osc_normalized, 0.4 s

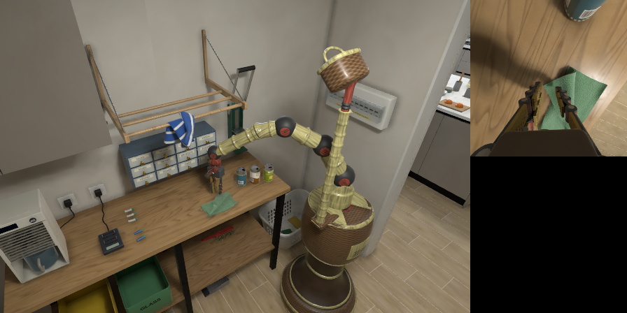R 490 540 951, 0 -1 -100, -88 -47 1, 30. Camera -699 1148 2130, 70 -43 -57, -53 -85 0

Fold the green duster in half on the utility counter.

[-0.010, 0.027, -0.035, -0.003, 0.004, 0.330, 0.59]
